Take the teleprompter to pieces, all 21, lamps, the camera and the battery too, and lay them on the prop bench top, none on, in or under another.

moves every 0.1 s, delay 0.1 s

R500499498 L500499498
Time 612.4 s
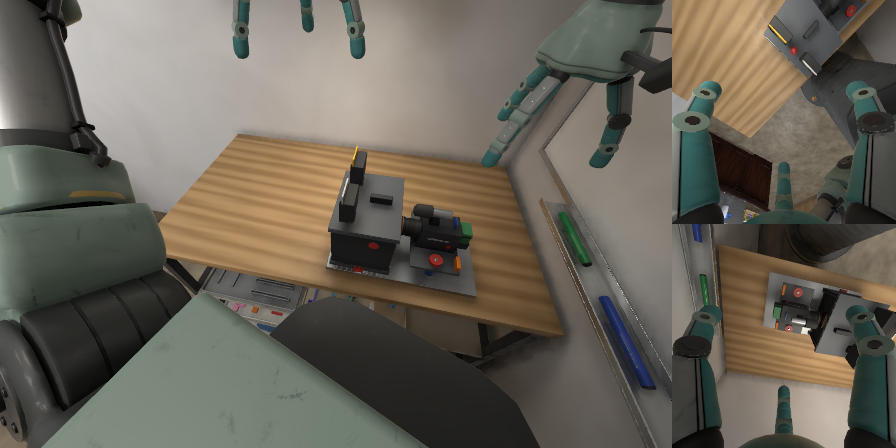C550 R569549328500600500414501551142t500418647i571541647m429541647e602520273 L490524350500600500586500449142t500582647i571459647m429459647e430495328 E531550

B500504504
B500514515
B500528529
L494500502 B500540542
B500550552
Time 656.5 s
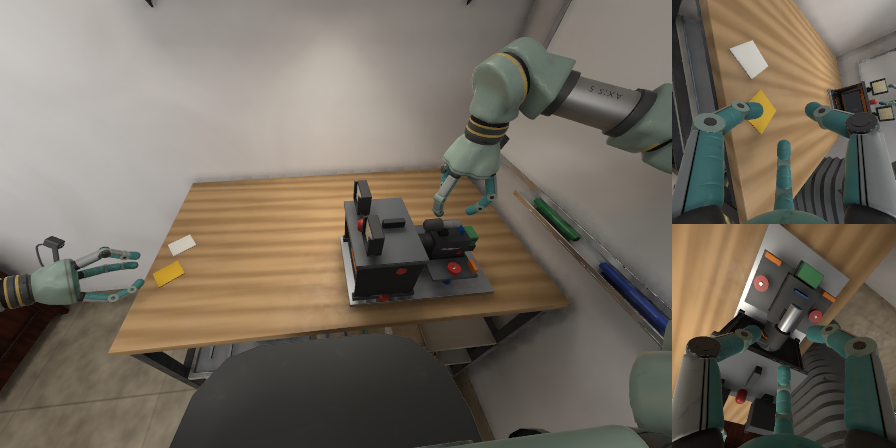C546 R562586347500600500510500401059t500462647i532519646m467519646e616536303 L382619330568544559533410528055t500536647i531482646m469482646e356566231 E494546

L553463497494506512500
L560466497493507514500
L562467496493507515500
L562468497492507515500
L563469497492507515500e504510535
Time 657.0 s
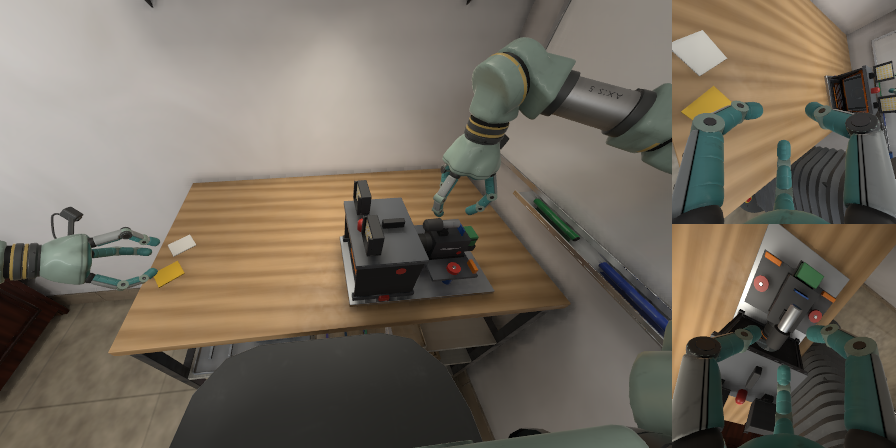C546 R562586347500600500510500401059t500462647i532519646m467519646e616536304 L401605328565559549549419532056t500536647i531482646m469482646e355560231 E494546

L564470497492507515500
L564469498493507516500
L564470499493507516500
L565469499493506516500
L566470498493507516500
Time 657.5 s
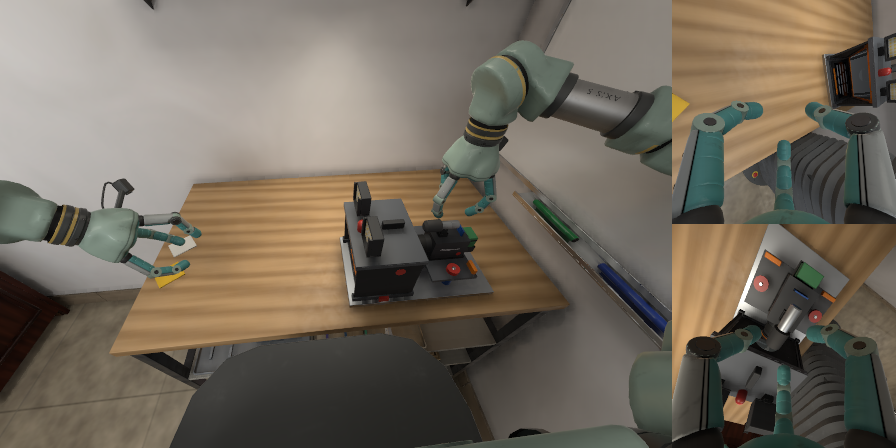C546 R562586347500600500510500401059t500462647i532519646m467519646e616537304 L426595327555575535568435534056t500536647i531482646m469482646e357565247 E494546

L566470497492507516500
L565471496492507516500
L564471496492507516500
L563471496492507516500
L562470497492507515500
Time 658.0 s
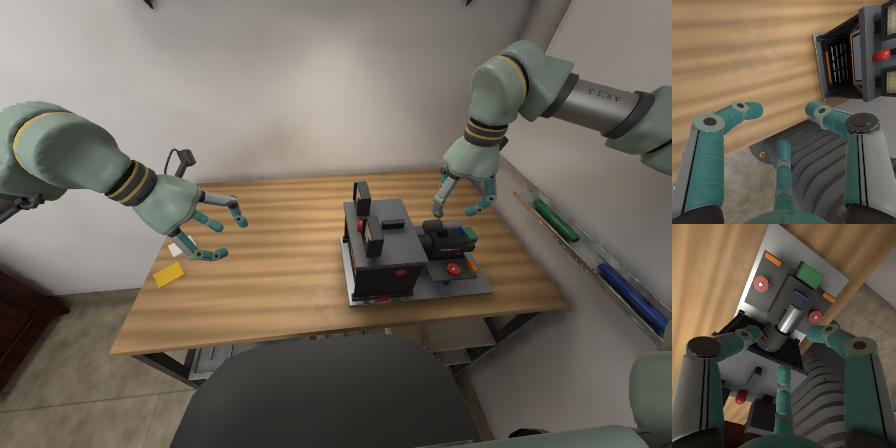C546 R562587347500600500510500401059t500462647i532519646m467519646e616537303 L450585326541589522583454533056t500536647i531482646m469482646e371559280 E494546

L562470496492507515500
L562472497493508515500
L563474498493508515500
L563478499494508514500
L564482500495508513500
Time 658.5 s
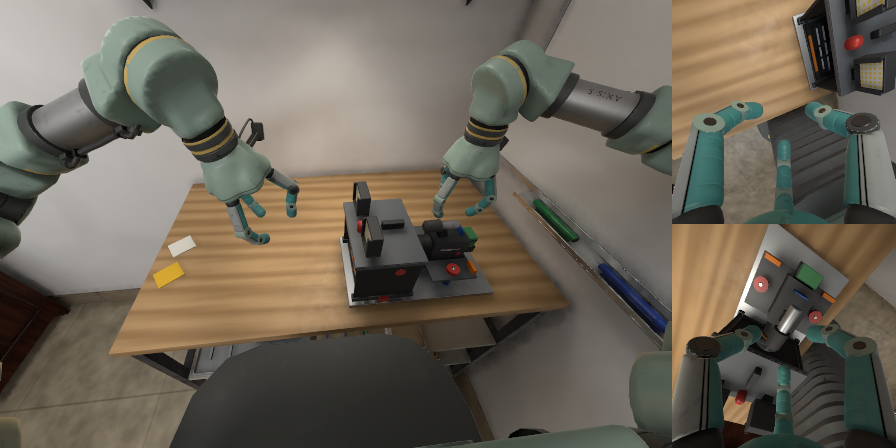C546 R562587347500600500510500401059t500462647i532519646m467519646e616537303 L474574325523597509593475528056t500536647i531482646m469482646e397542304 E494546

L565488501496508512500
L566493502497508510500
L567497503498508509500
L566501503499508508500
L558505503499507506500
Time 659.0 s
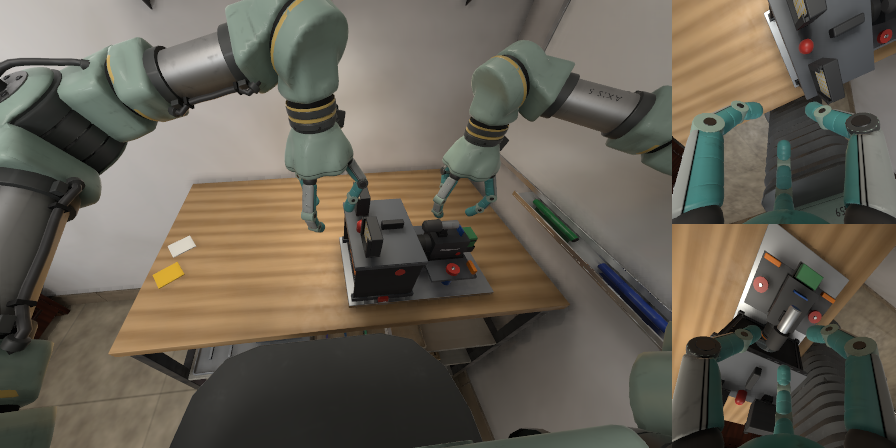C546 R561587347500600500510500401059t500462647i532519646m467519646e615537303 L499570326507600501598492518056t500536647i531482646m469482646e427528313 E494546

L546509502500506505500
L530512501500504503500
L517513500
L507513500
L502510500
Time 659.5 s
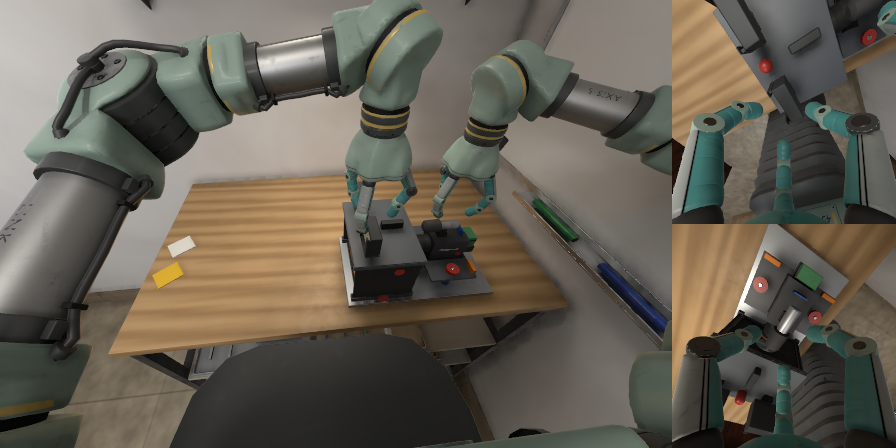C546 R561587347500600500510500401059t500462647i532519646m467519646e615537303 L516574327500600500599500511056t500536647i531482646m469482646e447526315 E494546

L500506499
hold
hold
hold
hold
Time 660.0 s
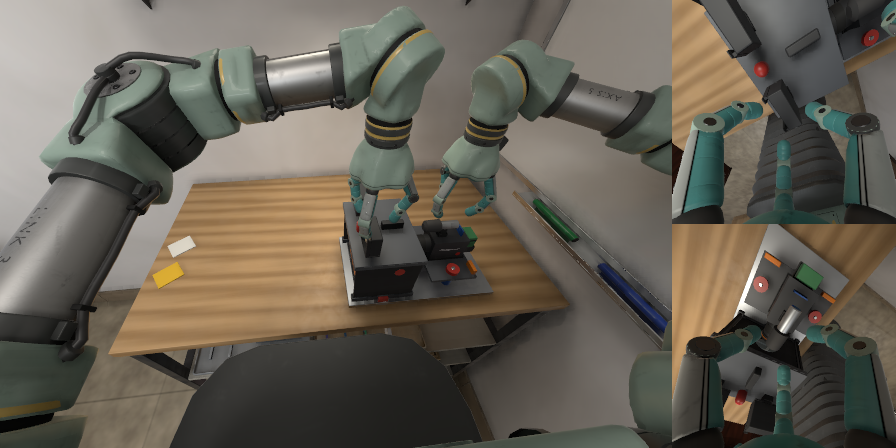C546 R561586347500600500510500401059t500462647i532519646m467519646e615537303 L517577327500600500599500511056t500536647i531482646m469482646e448528315 E494546

hold
hold
L497499499
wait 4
L498500498
L497501498
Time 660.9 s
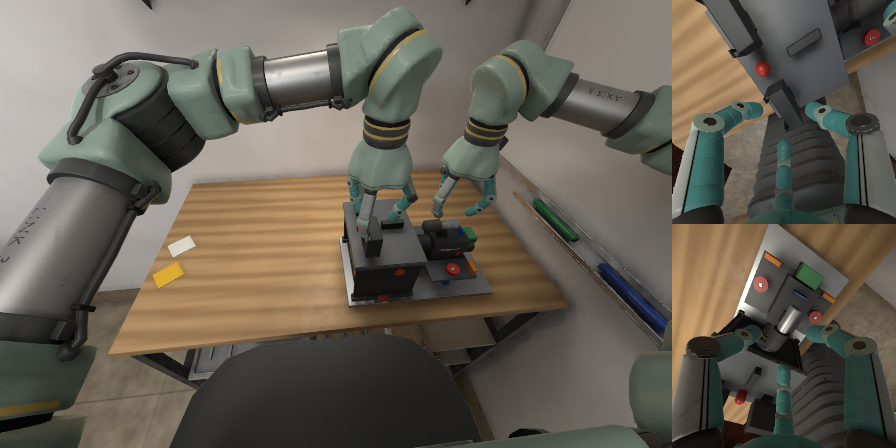C546 R561587347500600500510500401059t500462647i532519646m467519646e615537303 L516577327500600500599500511056t500536647i531482646m469482646e448528315 E494546

L496505499
L495509499
L495513499e498514503
L496515499
L497516498
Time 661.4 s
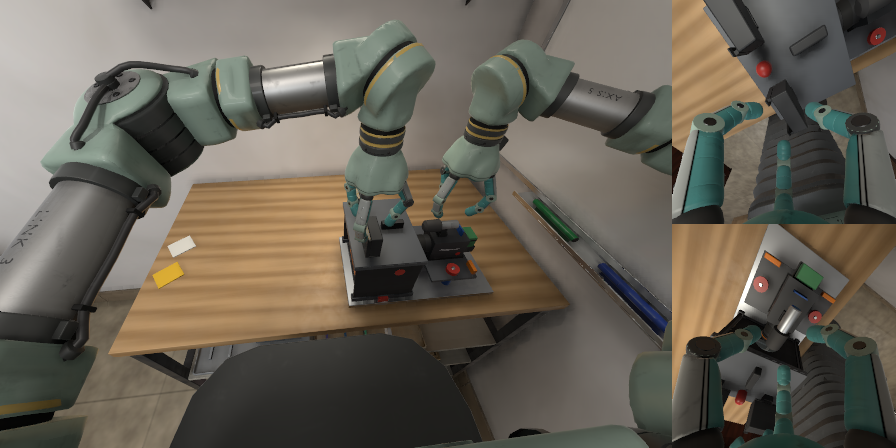C546 R561586347500600500510500401059t500462647i532519646m467519646e615537303 L515580327500600500599500511056t500536647i531482646m469482646e446530316 E494546

L498515499
L498513499
L498509499
hold
L499502498
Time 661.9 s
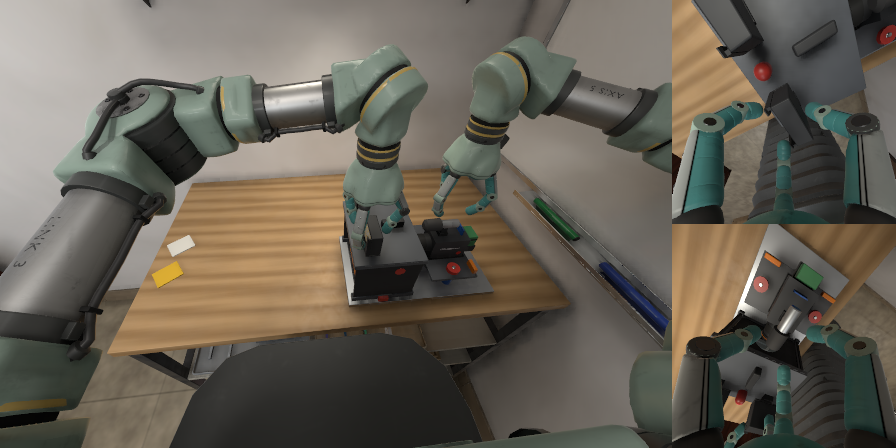C546 R561586347500600500510500401059t500462647i532519646m467519646e615536303 L515584327500600500599500511056t500536647i531482646m469482646e445534317 E494546

hold
hold
hold
L499499499t500496500i497502500m503502500
Lt500495500m504502500
Lt500495500i497502500m504502500
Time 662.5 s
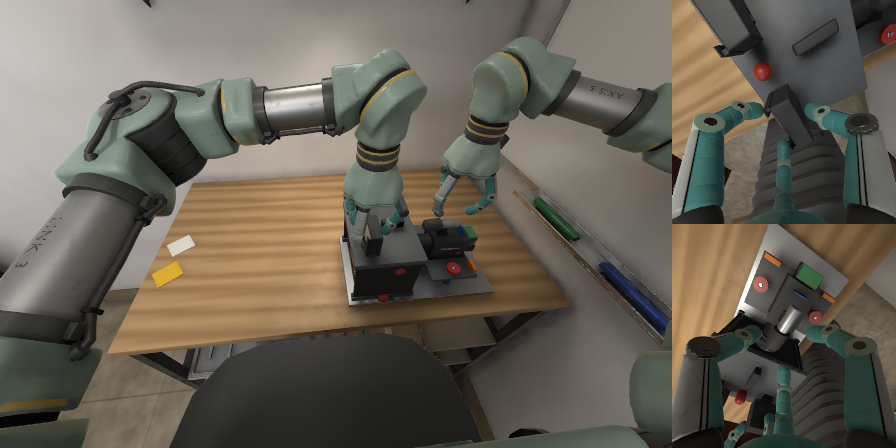C546 R561586347500600500510500401059t500462647i532519646m467519646e615536303 L515585327500600500599500511052t500534647i529483646m470483646e445534317 E494546

Lt500495500i497502500m504502500
Lt500495500i497502500m504503500
Lt500500499i497502500m504503500
Lt500501499i497502500m504502500
Li497502500m504502500
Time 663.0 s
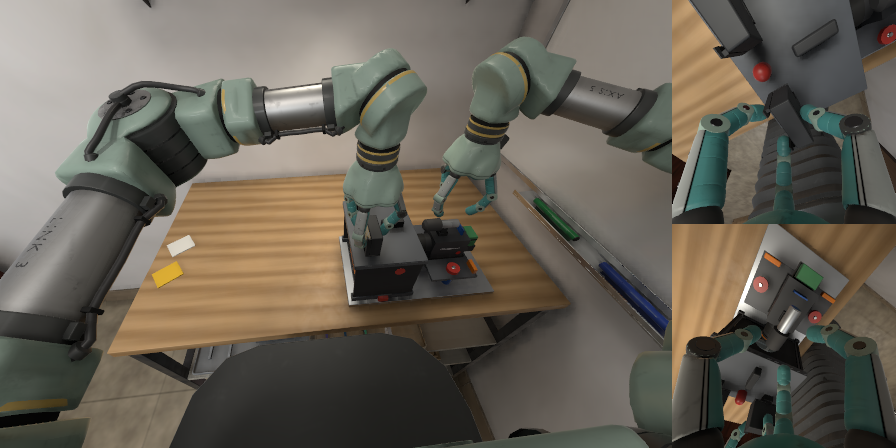C546 R561586347500600500510500401059t500462647i532519646m467519646e615536303 L515585327500600500599500511042t500530647i525486646m476486647e445534317 E494546

Li497502500m504502500
Lt500501500i497502500m504503500
Li497502500m504503500
Li496502500m504503500
Lm505503499
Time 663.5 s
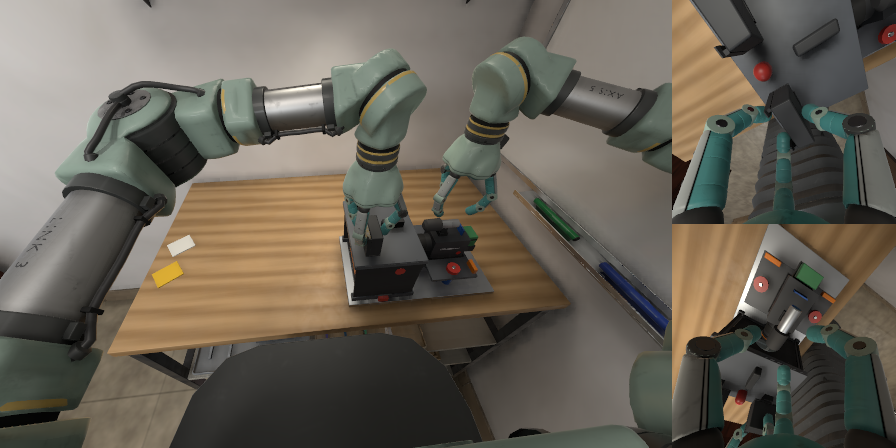C546 R561586347500600500510500401059t500462647i532519646m467519646e615536303 L514585327500600500599500511036t500532646i521488646m481489647e445534317 E494546

Li496502500
Li496502500m504503500
Li496503500m504503500
Li496503500m504503500
Li496503500m504503500
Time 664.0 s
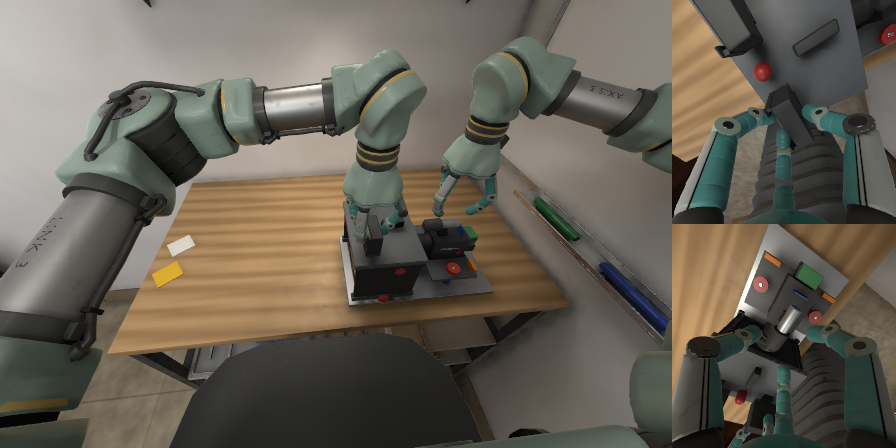C546 R561586347500600500510500401059t500462647i532519646m467519646e615536303 L515585327500600500599500511028t500532646i516490647m487492647e445534317 E494546

Li496503500m504503500
Li496503500m505503500
Li495503500m505503500
Li495503500m505504500
Li495503499m505504499
